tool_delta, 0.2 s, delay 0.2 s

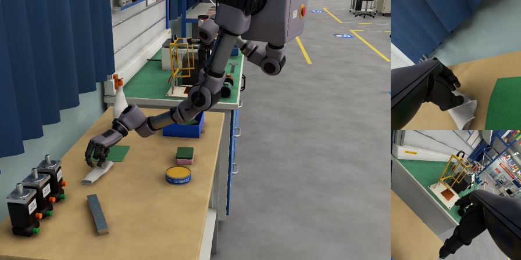R 45 503 2009, 5 100 7, -8 -7 99, 96, tips 15 -12 123, 26 105 124, 5 106 125, -16 106 122, -40 102 103. L -357 721 1413, -25 94 -23, 69 34 64, 20, tips 15 -29 125, 22 -65 126, 5 -64 125, -11 -40 66, -27 -38 60. Base. Camera 750, 1 38 92, 100 -1 0

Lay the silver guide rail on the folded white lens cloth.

R500500500t500500500i500500500m500500500r500500500 L498517494500500500499t500500500i500501500m500500500r500500499l500500500 B500500500
